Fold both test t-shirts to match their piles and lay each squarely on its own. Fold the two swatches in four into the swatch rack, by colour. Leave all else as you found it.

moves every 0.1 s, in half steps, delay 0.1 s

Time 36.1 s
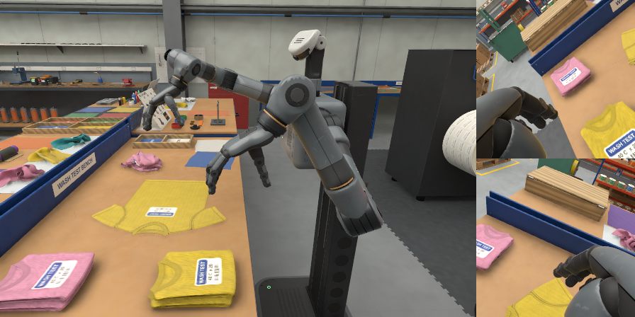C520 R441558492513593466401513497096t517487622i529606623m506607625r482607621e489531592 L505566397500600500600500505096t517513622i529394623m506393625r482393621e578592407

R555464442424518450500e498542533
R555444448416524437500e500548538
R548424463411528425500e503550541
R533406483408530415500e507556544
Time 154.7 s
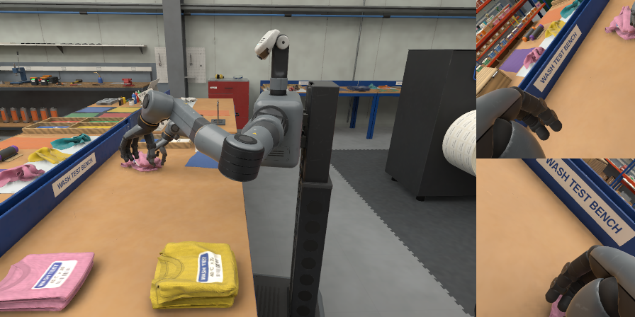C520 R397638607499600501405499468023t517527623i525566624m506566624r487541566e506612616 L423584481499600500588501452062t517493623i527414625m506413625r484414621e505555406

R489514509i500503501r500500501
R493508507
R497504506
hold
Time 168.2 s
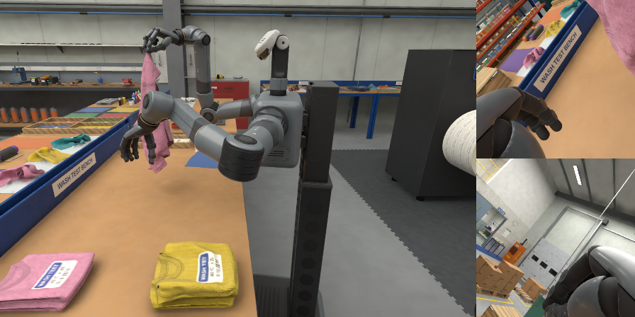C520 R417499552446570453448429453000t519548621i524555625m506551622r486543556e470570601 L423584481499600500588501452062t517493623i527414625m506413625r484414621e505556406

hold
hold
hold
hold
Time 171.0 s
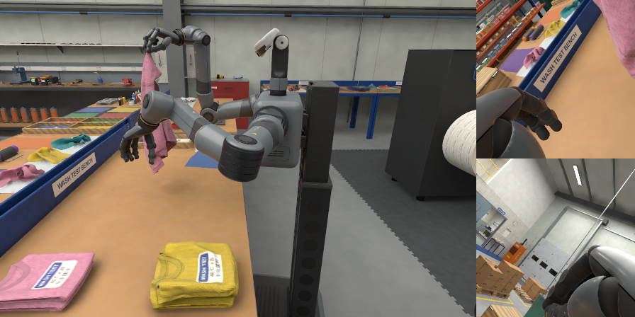C520 R417499552446570453448429453000t519548621i524555625m506551622r486543556e470570601 L423584481499600500588501452062t517493623i527414625m506413625r484414621e505556406

R502498500
hold
hold
hold
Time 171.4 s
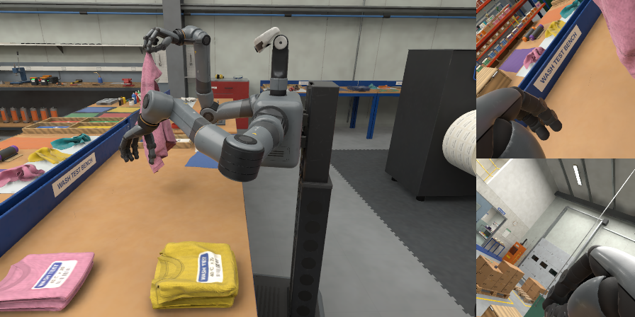C520 R417499552446570453448429453000t519548621i524555625m506551622r486543556e470570601 L423584481499600500588501452062t517493623i527414625m506413625r484414621e505556406

hold
R500500500
hold
hold
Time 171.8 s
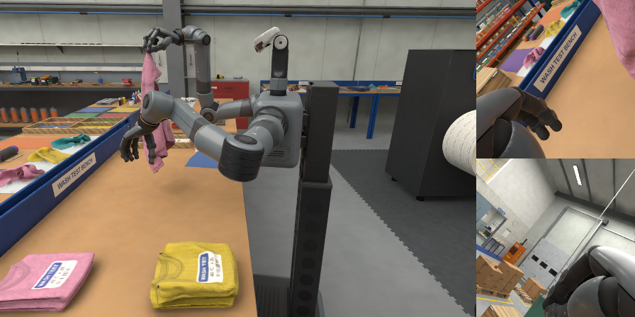C520 R417499552446570453448429453000t519548621i524555625m506551622r486543556e470570601 L423584481499600500588501452062t517493623i527414625m506413625r484414621e505556406

hold
hold
hold
hold
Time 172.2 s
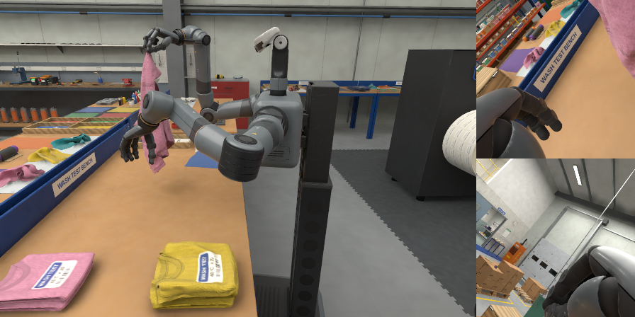C520 R417499552446570453448429453000t519548621i524555625m506551622r486543556e470570601 L423584481499600500588501452062t517493623i527414625m506413625r484414621e505556406

hold
hold
hold
hold
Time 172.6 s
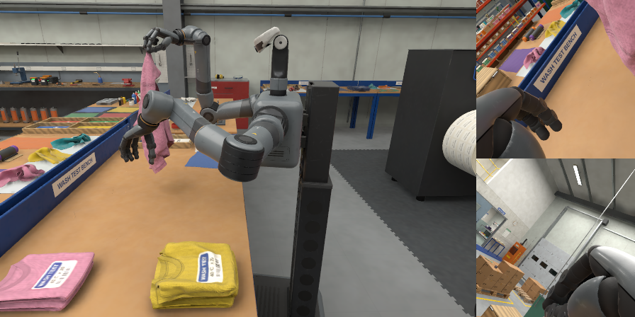C520 R417499552446570453448429453000t519548621i524555625m506551622r486543556e470570601 L423584481499600500588501452062t517493623i527414625m506413625r484414621e505556406

hold
hold
hold
hold
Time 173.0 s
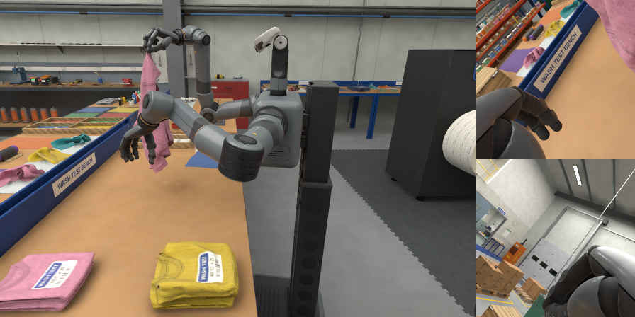C520 R417499552446570453448429453000t519548621i524555625m506551622r486543556e470570601 L423584481499600500588501452062t517493623i527414625m506413625r484414621e505556406

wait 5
R504498501502494500500 L501498504502500498500
R507496503502490500500 L501496506505500495500t500501500i500499500r500499500
R509492505500486500500 L501494508509500495500
R511492506500480500500 L502494512513500494500i500499500m500499500
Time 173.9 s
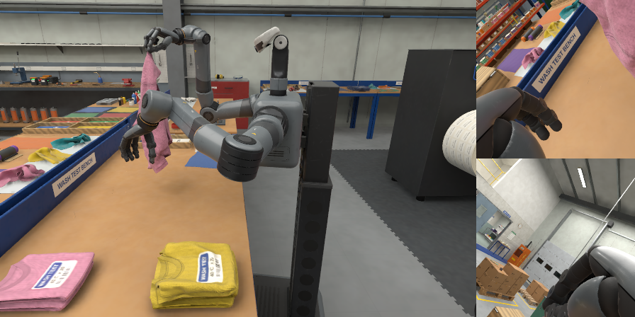C520 R418499552449571451450429450000t519548621i524555625m506551622r486543556e469569601 L423583482502600503588500452063t517493623i527414625m506413625r484414621e505556406

R513492504500478500500e497492492 L502492512513500494500
R513494504502478500500m500490494e497492490 L501492510513500494500i500499500r500499500
R513494504502478500500 L501494510513500492500
R511492504502478498500 L501496510513500492500t500501500
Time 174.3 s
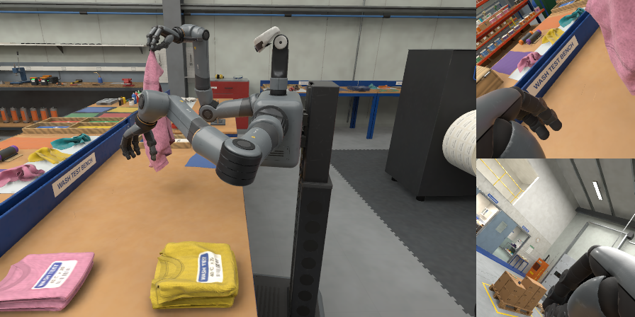C520 R421497553457571444459429442000t519548621i524555625m506551622r486543556e469567600 L423582485506599513588501452064t517493623i527413625m506413625r484413621e504558406

R511492504500478498500 L500494512513500494500
R511494504500480500500 L500494512513500494500t500501500i500499500m500499500r500499500
R513494506500480500500 L501494510513500492500
R513492506502478500500 L501494510513500492500t500501500m500499500
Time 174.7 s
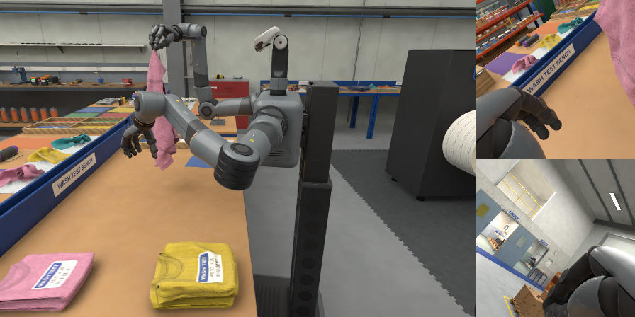C520 R424496554467571438468430436000t519548621i524555625m506550622r486543556e468565600 L424581488512597523588501452065t517494623i527412625m506412625r484412621e503561406

R513492504502478500500 L502494512513500494500
R512492502500478500500 L502494512513500494500t500501500i500499500m500499500r500499500
R512492502500478500500 L502494512513500492500
R510492502502480500500 L502492512513500492500t500501500m500499500
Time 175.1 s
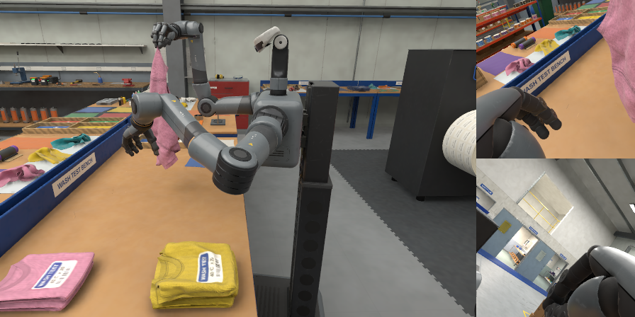C520 R427494555479572434481430431000t519548621i524555625m506550622r486543556e468560599 L424579491517593533588501452067t517495623i527412625m506411624r484411621e501564407

R511494504502480500500e499480504 L502492512513500492500
R511494504502478500500e503480520 L502494512513500494500t500501500i500499500m500499500r500499500
R511492504500478498500e503480518 L502496512513500494500
R512492502500478498500e502480512 L502494512513500494500t500501500
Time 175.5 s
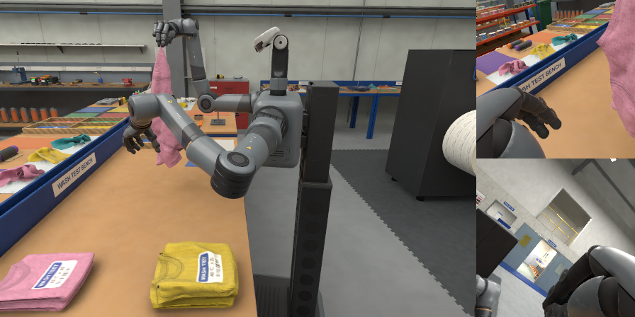C520 R430493555489573432491432428000t519548621i524555625m506550622r486543556e468557601 L425578493522589541588501452068t516495623i527411625m506411624r484410621e501567408

R512494502502480500500e502478514 L503494510513500492500
R510494502502480500500e502478516 L503494510513500492500t500501500i500499500m500499500r500499500
R510492502500478500500e503476510 L501494510513500494500e498506502
R510492502500478500500e503476508 L502494512513500494500t500501500e497516505
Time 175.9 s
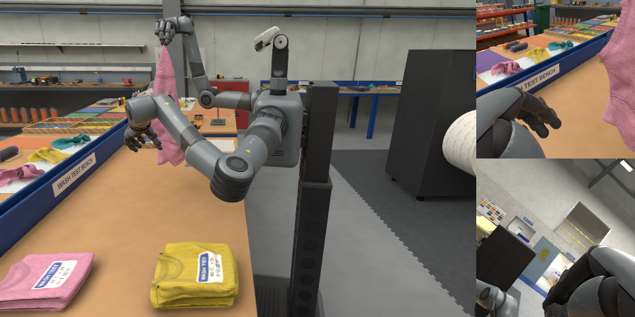C520 R432491556500573432502432427000t519548621i524555625m506550622r486543556e468552604 L425576496527583550588501452069t516496624i527410625m506410624r484410621e500570408

R510492502500478500500e503474510 L504494512513500492500
R510492502502478500500e505472509 L502492512513500492500t500501500i500499500m500499500r500499500
R510494502502480498500e503472506 L502494512513500494500
R512492502500480498500m500491495e502476500 L502494512513500494500
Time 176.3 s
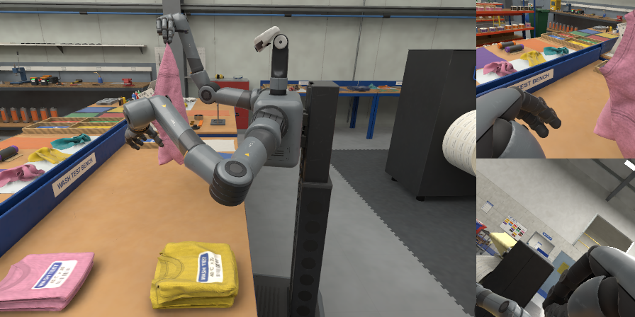C520 R435490556511574433514433428000t519548621i524555625m506550621r486543556e469547606 L426575499531576557588500452071t516497624i528409625m506409624r483409621e499573409

R510494500500484500500e500478498 L503496508509500495500
R506494501500488500500e502482502 L501496506507500495500
hold
R502500500500498500500
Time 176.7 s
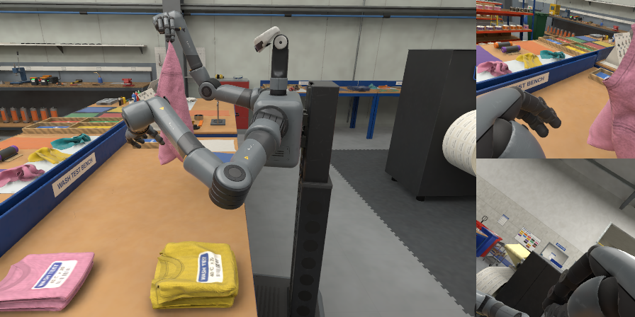C520 R437489557519574435521432429000t519548621i524555625m506549621r486543556e469542606 L426574501534570562588500452071t516497624i528409625m506409624r483409621e499575410

hold
L502500500
hold
hold
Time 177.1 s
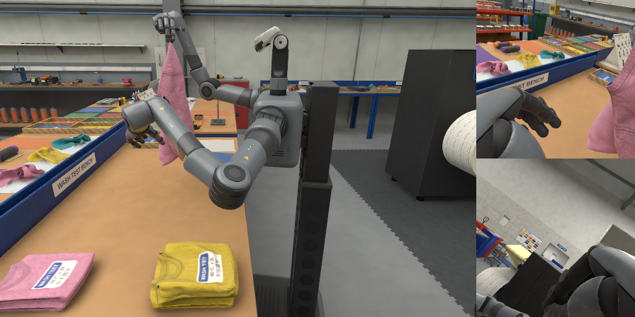C520 R437489557519574435522433429000t519548621i524555625m506549621r486543556e470542606 L426574501534570562588500452071t516497624i528409625m506409624r483409621e499575410

hold
hold
L500500500
hold
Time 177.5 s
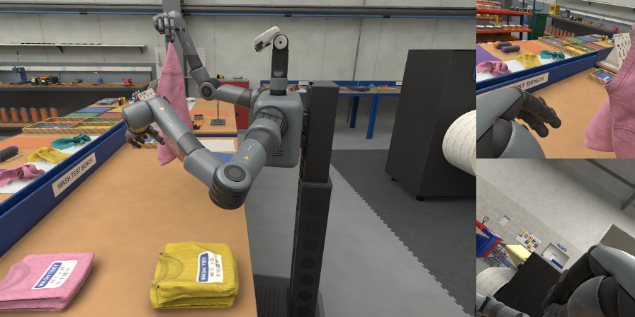C520 R437489557519574435522433429000t519548621i524555625m506549621r486543556e470542606 L426574501534570562588500452071t516497624i528409625m506409624r483409621e499575410

hold
hold
hold
hold
hold
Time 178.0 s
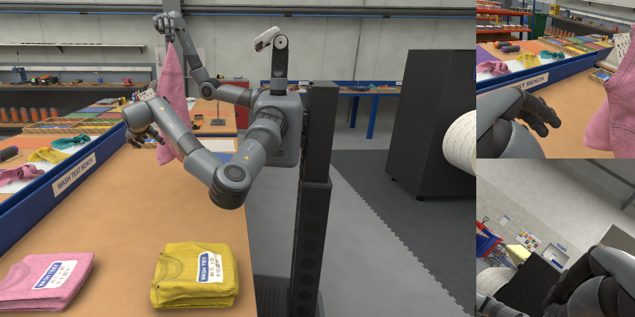C520 R437489557519574435522433429000t519548621i524555625m506549621r486543556e470542606 L426574501534570562588500452071t516497624i528409625m506409624r483409621e499575410

hold
hold
hold
hold
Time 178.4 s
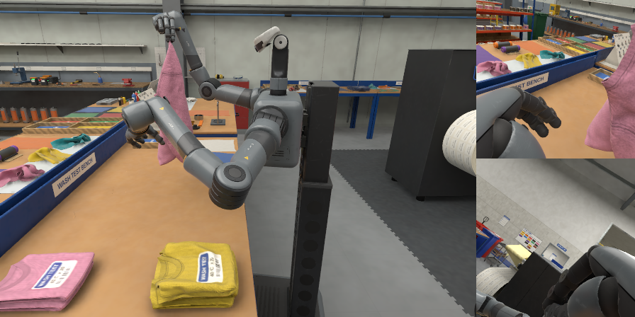C520 R437489557519574435522433429000t519548621i524555625m506549621r486543556e470542606 L426574501534570562588500452071t516497624i528409625m506409624r483409621e499575410

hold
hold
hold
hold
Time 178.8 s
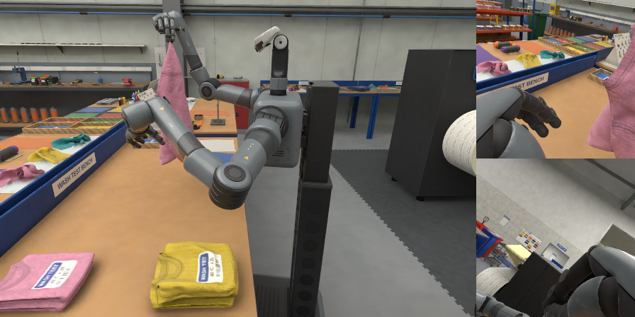C520 R437489557519574435522433429000t519548621i524555625m506549621r486543556e470542606 L426574501534570562588500452071t516497624i528409625m506409624r483409621e499575410

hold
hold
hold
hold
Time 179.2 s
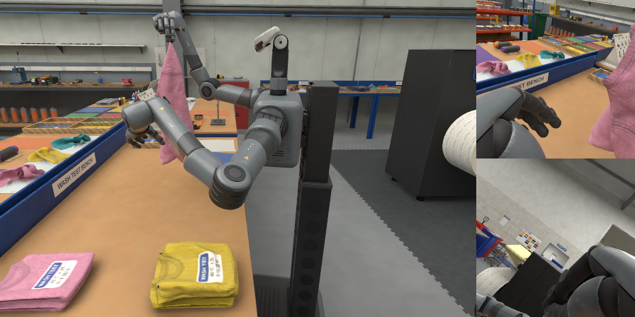C520 R437489557519574435522433429000t519548621i524555625m506549621r486543556e470542606 L426574501534570562588500452071t516497624i528409625m506409624r483409621e499575410

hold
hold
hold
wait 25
L485496508500504500500m500501500r500501500
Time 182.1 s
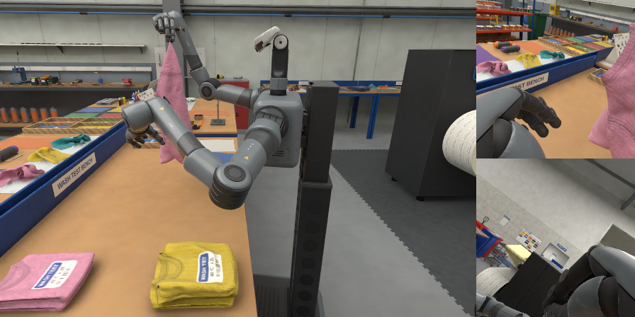C520 R437489557519574435522433429000t519548621i524555625m506549621r486543556e470542606 L426574501534570562588500452071t516497624i528409625m506409624r483409621e499575410

L468492515502512500500t501496500i500501500r500503500
L451488522502520500500t501489500i500505500m500503500
L441486527502524498500t500496500i500504500m500504500r500503500
L442484533502526498500t500499500i500499500m500501500r500503500
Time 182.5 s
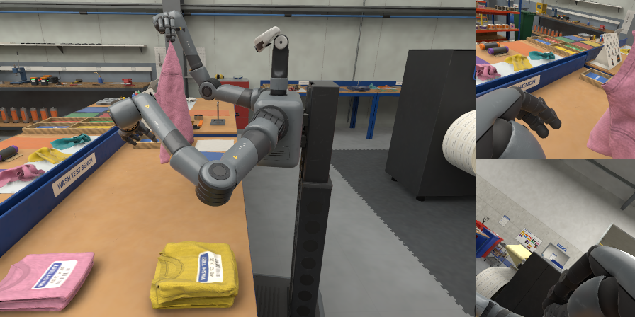C520 R437489556519574435522433429000t519548621i524555625m506549621r486543556e470542606 L418572504541570559582500443063t517491624i527412625m506411624r484411621e490576415

L448486534502526500500t500495500i500502500m500503500r500504500
R502498502 L457486537502526500500t500499500i500501500r500501500
L463486538502526500500t500498500i500503500m500505500r500504500
L471488539502526500500i500504500m500504500
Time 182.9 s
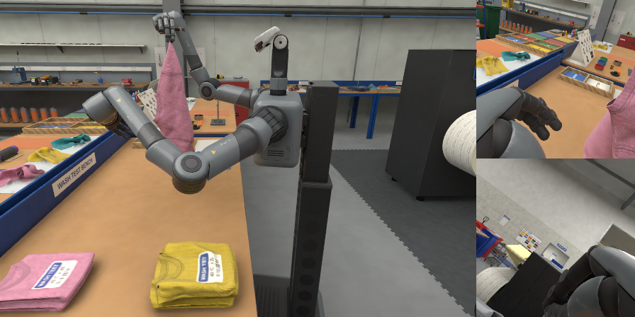C520 R437489557519574435522433429000t519548621i524555625m506549621r486543556e470542606 L408569511553568550569500427058t517489624i527413625m506414624r484414621e472575429

L478490540502526500500t500499500m500504500r500504500
L488492540502524498500i500504500
L496494541502526498500t500496500i500501500r500502500
L502496542502526500500t500488499i500505500m500503500
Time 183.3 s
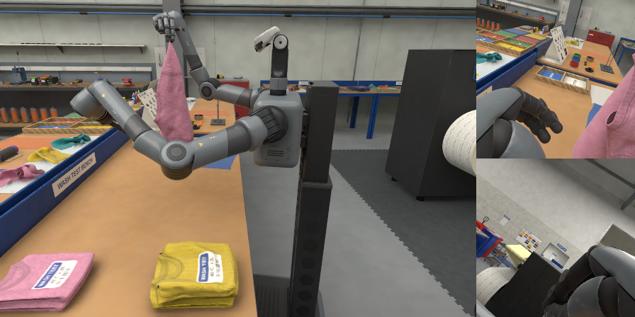C520 R437489557519574435522433429000t519548621i524555625m506549621r486543556e470542606 L404567520564566540553500415053t517488624i527418625m506418625r484419621e461572443

L507496545500526500500t500499500i500501500m500501500r500502500
L511496549500526498500t500496500i500504500m500503500
L516496552500526498500t500504500i500501500m500501500
L522496553502528498500
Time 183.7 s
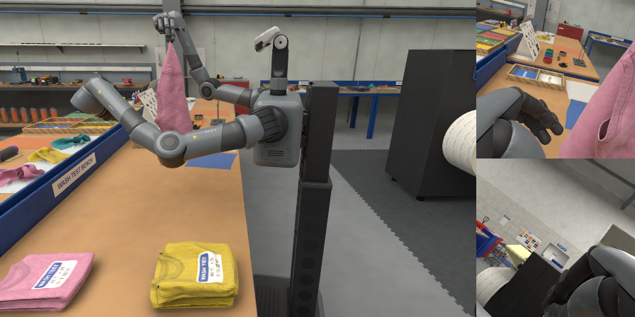C520 R437489557519574435522433429000t519548621i524555625m506549621r486543556e470542606 L406566529571565526535500406044t517482624i526421625m506421625r484420621e454568456

L526496555502526498500r500501500
L525498545500520498500
L523500533500514500500
L515500516500508500500
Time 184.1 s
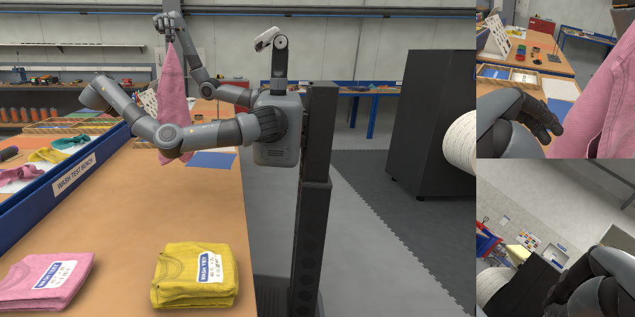C520 R437489557519574435522433429000t519548621i524555625m506549621r486543556e470542606 L411566540576564514517500402047t517485623i526421625m506421625r485421621e451565467

hold
hold
L500500500
hold
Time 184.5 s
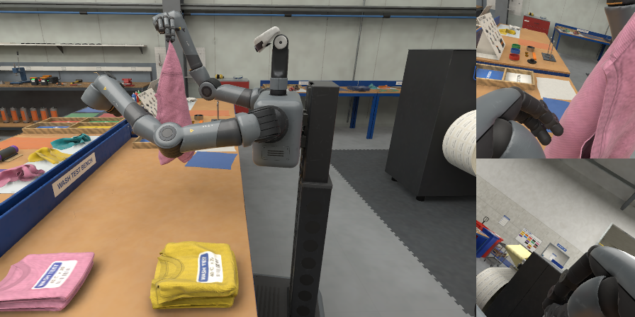C520 R437489557519574435522433429000t519548621i524555625m506549621r486543556e470542606 L412566541576564512515500401047t517485623i526421625m506421625r485421621e451565469

hold
hold
hold
hold
hold
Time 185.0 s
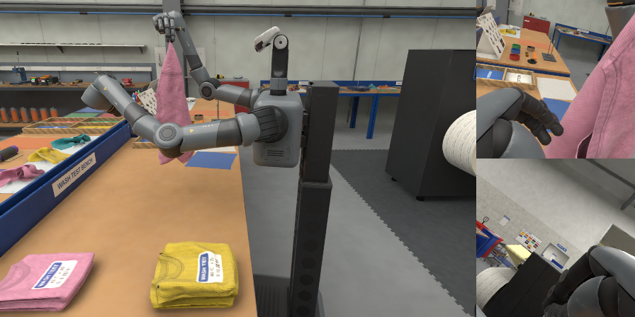C520 R437489557519574435522433429000t519548621i524555625m506549621r486543556e470542606 L412566541576564512515500401047t517485623i526421625m506421625r485421621e451565469

hold
hold
hold
hold
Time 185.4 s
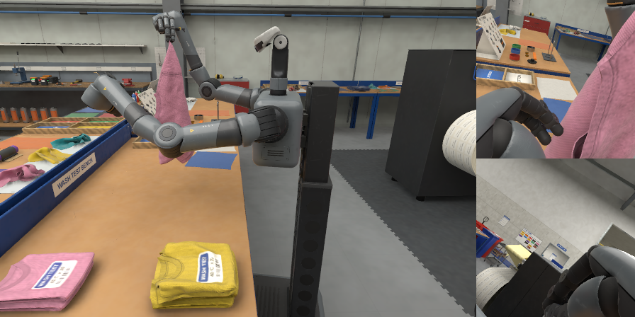C520 R437489557519574435522433429000t519548621i524555625m506549621r486543556e470542606 L412566541576564512515500401047t517485623i526421625m506421625r485421621e451565469

hold
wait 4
L504502499i500501500m500501500
L510504499m500501500r500502500
L514506496t500496500i500503500
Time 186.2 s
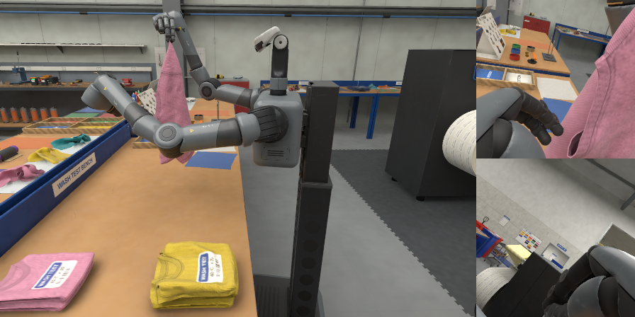C520 R437489557519574435522433429000t519548621i524555625m506549621r486543556e470542606 L412566541576564512515500401047t517485623i526421625m506421625r485421621e451565469

L518510495t500498500m500502500
L518510495t500497500i500503499
L518510495t500492499i500505499m500503499r500502500
L520510497t500499500i500501500m500501500e507514479
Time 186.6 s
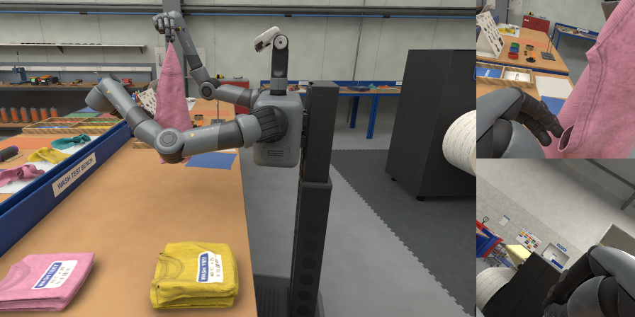C520 R437489557519574435522433429000t519548621i524555625m506549621r486543556e470542606 L416568540576564512516500401041t517482623i526425624m506424624r485423621e453570465

L520512497t500496500i500503500m500501500r500502500e507512479
L518512495t500502501i500499501m500501501
L518510495i500499500m500502500r500501500
L514508496i500499500
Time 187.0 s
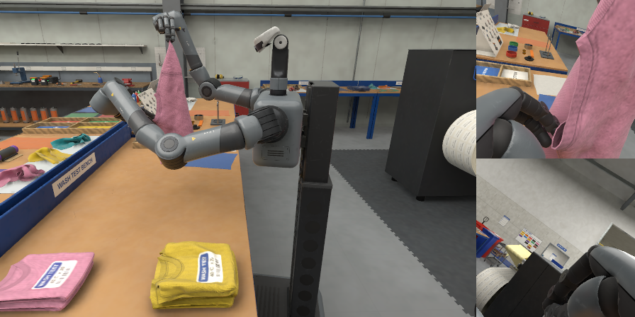C520 R437489557519574435522433429000t519548621i524555625m506549621r486543556e470542606 L420571539576564512515500401036t517479623i526427625m506425624r485425621e454572461

L510506499
hold
L502500500
hold
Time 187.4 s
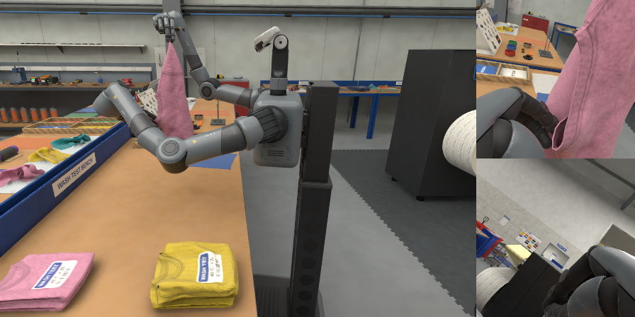C520 R437489557519574435522433429000t519548621i524555625m506549621r486543556e470542606 L422572539576564512515500401037t517480624i526426625m506426624r485426621e455574459

hold
hold
hold
hold
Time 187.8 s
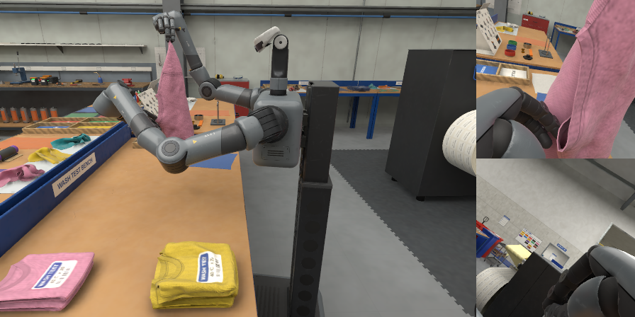C520 R437489557519574435522433429000t519548621i524555625m506549621r486543556e470542606 L422572539576564512515500401037t517480624i526426625m506426624r485426621e455574459

hold
hold
hold
hold
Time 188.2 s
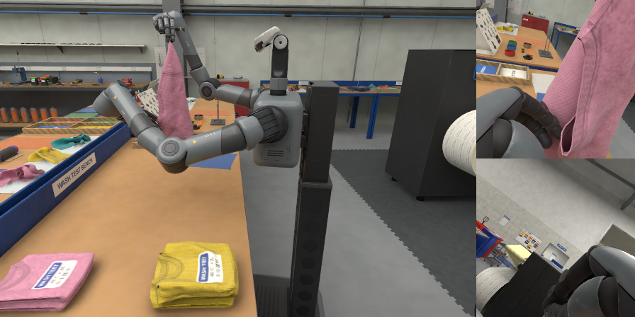C520 R437489557519574435522433429000t519548621i524555625m506549621r486543556e470542606 L422572539576564512515500401037t517480624i526426625m506426624r485426621e455574459

hold
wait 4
Lt500497500i500502500m500502500r500503500
Lt500496499m500501500r500504500
Lt501488498i500506499m500503500
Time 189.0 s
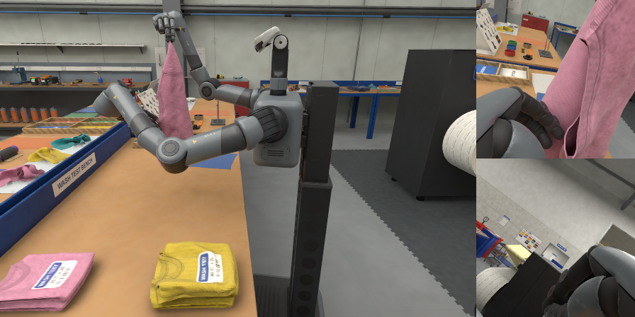C520 R437489557519574435522433429000t519548621i524555625m506549621r486543556e470542606 L422572539576564512515500401035t517479624i526427625m506427624r485427621e455574459

Lt500499500i500501500m500499500
Lt500493499i500504500m500502500
Lt499504501i500499500
Lt500501500i500501500r500503500
Lt500503500m500502500r500504500
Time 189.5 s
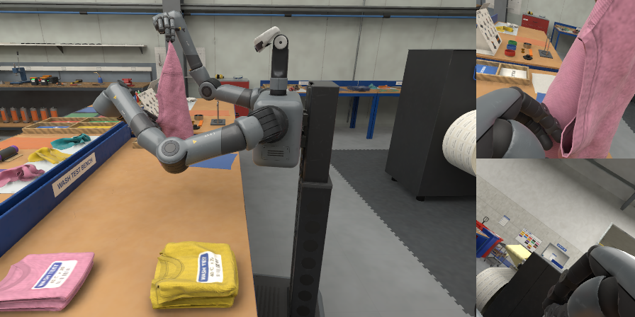C520 R437489557519574435522433429000t519548621i524555625m506549621r486543556e470542606 L422572539576564512515500401025t517472623i525431624m506429624r485429621e455574459

Lt501495499i500504500m500501500
Lt500500501i500501500m500501500
Lt500498500i500501500m500501500r500503500
Lt501489497i500506498m500504499r500504500
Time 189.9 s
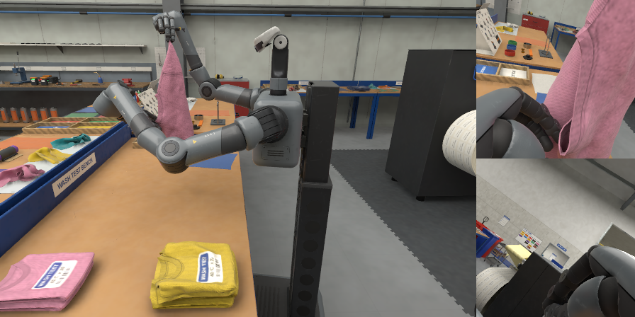C520 R437489557519574435522433429000t519548621i524555625m506549621r486543556e470542606 L422572539576564512515500401023t517472623i525433624m506431624r486433621e455574459

Lt500498500i500503500m500504500r500502500
Lt499499501i500503501m500504501r500502500
Lm500504501
Lt501491498i500505499m500503499r500504500
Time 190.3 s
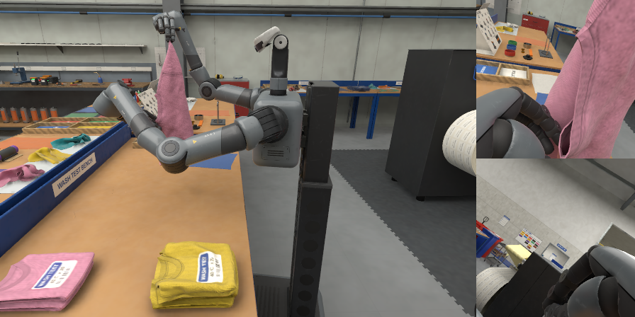C520 R437489557519574435522433429000t519548621i524555625m506549621r486543556e470542606 L422572539576564512515500401017t517469623i525436624m506435624r486436621e455574459

Lt502481494i499511497m500506498r500505500
Lt500498500i500503500m500504500r500503500
Lt500498500i500502500m500502500r500503500
Lt501489496i499508497m500504499r500504500
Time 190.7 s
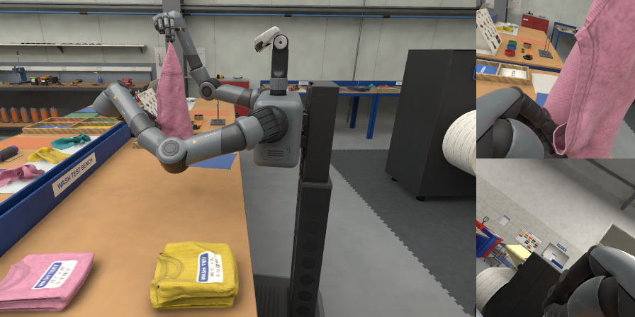C520 R437489557519574435522433429000t519548621i524555625m506549621r486543556e470542606 L422572539576564512515500401000t518459621i524443624m506441624r486441621e455574459

Lt503476489i499515494m500507497
Lt503477489i499515494m500508497r500503499
Lt504478489i499516494r500502499
Li499517493m500504499r500502500
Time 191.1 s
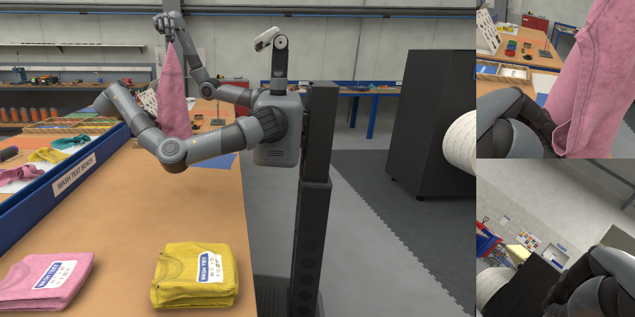C520 R437489557519574435522433429000t519548621i524555625m506549621r486543556e470542606 L422572539576564512515500401000t516455620i524443624m506447622r487445621e455574459

Lt505479490i499518493r500502500
Lt505479489m500504499r500502500
Li498519492r500502500
Lt505478489m500505498r500502500
Li498520492
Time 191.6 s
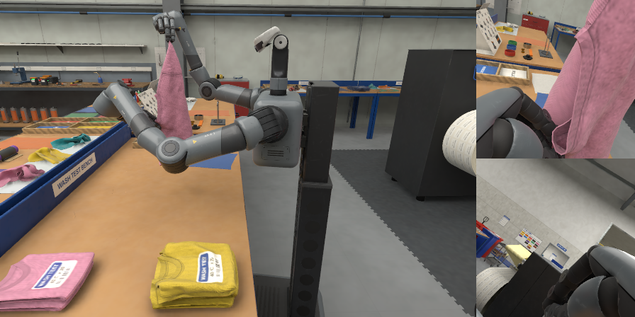C520 R437489557519574435522433429000t519548621i524555625m506549621r486543556e470542606 L422572539576564512515500401000t516454620i524443624m506448622r487448621e455574459

hold
Lt505477488r500501500
Li498521491m500505498
Lr500501500
hold
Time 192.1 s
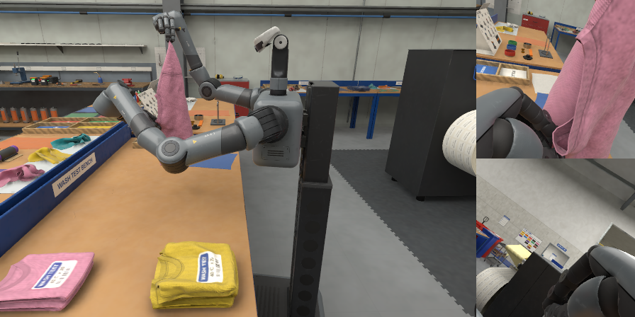C520 R437489557519574435522433429000t519548621i524555625m506549621r486543556e470542606 L422572539576564512515500401000t516454621i524443625m506449623r487450621e455574459

Lt505476487m500506497r500501500
hold
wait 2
R500502502500502500500 L495494493500498502500
R501506504500506500500 L490488485501496506500
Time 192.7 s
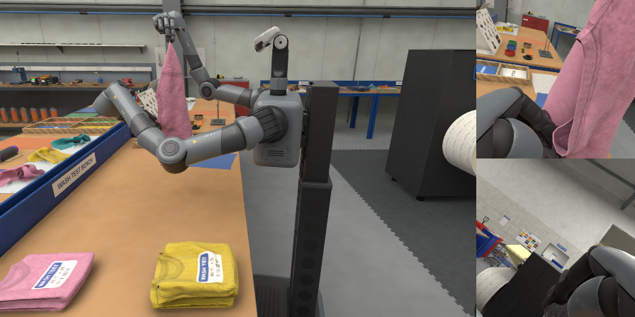C520 R437489557519574435522433429000t519548621i524555625m506549621r486543556e470542606 L422572539576564512515500401000t516454621i524443625m506449623r487451621e455574459

R499510506500510500500 L486480476501492510500
R500514510500514500500 L485472470502488512500
R502516512500516500500 L483470466500486512500
R502518512500514500500 L481470468500488510500
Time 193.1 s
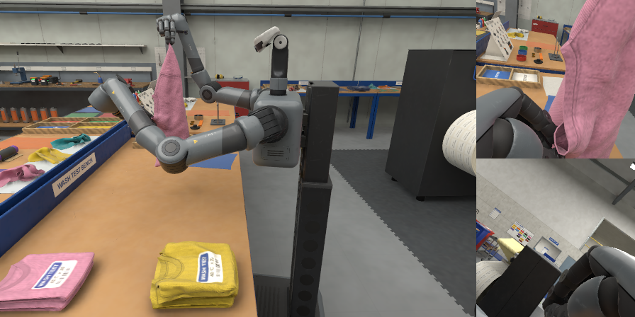C520 R437492558513574434515433428000t519548621i524555625m506549621r486543556e470546609 L418567533570569518522503403000t516454621i524443625m506449623r487451621e456572455

R500518512500514500500 L479468471500488510500
R498518512500514500500 L480468473500488512500
R498518510500514500500 L484468472500488512500
R500518510500514500500 L486468472500488512500
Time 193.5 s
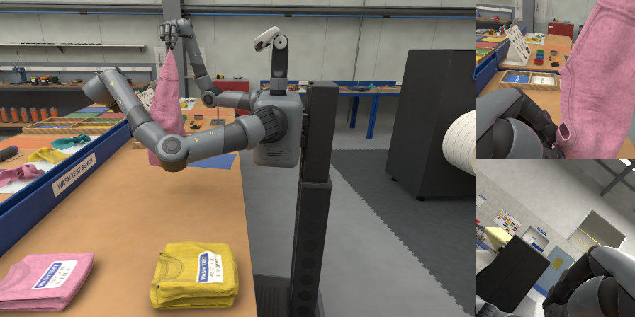C520 R436496561506574433507433426000t519548621i524555625m506549621r486543556e471553613 L414561527562575524531505405000t516454621i524443625m506449623r487451621e456569450

R500518510500516500500 L484468472502488512500
R500518512500516500500 L484468474502488512500
R498520514500516500500 L484468476500488512500
R498520514502516500500 L486468476498486512500
